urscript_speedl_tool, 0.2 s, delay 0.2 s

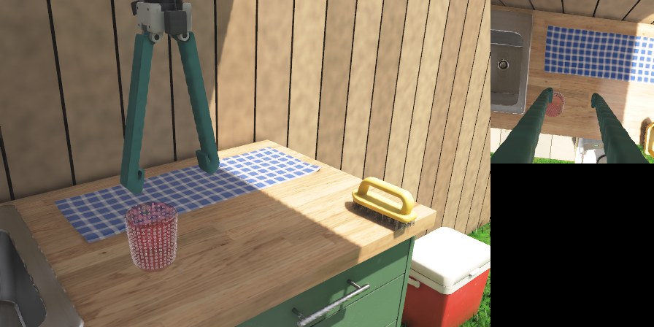R -137 344 809, 0 100 0, 80 0 59, 135. Camera 491, 0 37 93, 100 -1 0

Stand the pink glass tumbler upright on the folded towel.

speedl(in_tool([-0.086, -0.116, 0.019, 0.00, 0.00, 0.00]), a=5)
rq_move(73)
